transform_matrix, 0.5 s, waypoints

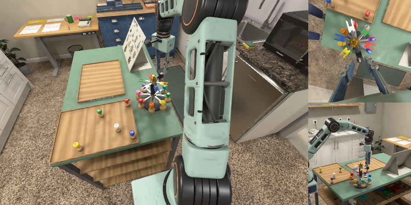R 596 -89 243, 0 0 -100, 85 53 0, 40. Base. Head -15 50. Camera -6 115 703, 62 -17 -77, -26 -97 0
matrix: -0.529 0.849 0.003 0.596 0.849 0.529 0.000 -0.089 -0.001 0.002 -1.000 0.243; gripper: 0.040
base: 0.000 0.000 0.000
head: -0.261 0.872

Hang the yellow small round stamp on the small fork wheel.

matrix: -0.401 0.916 -0.001 0.563 0.916 0.401 0.003 -0.025 0.003 0.001 -1.000 0.284
head: -0.260 0.871
